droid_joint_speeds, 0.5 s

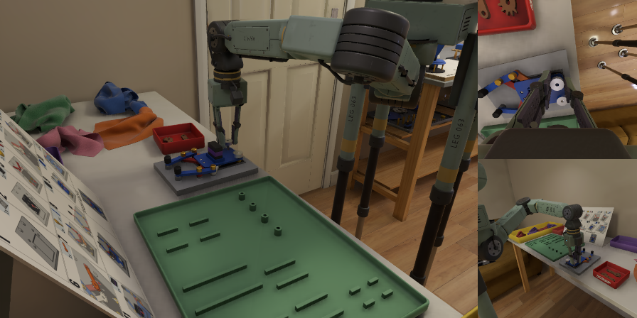R joints -14 111 85 122 69 83 -166, 482 -304 64, 0 0 -100, -85 52 0, 23. Torso joints 590. Camera 1118 265 436, -68 -57 -45, -64 76 1

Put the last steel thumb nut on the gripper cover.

[0.01, -0.01, 0.02, 0.01, 0.02, -0.02, -0.01, 0.89, 0.000]
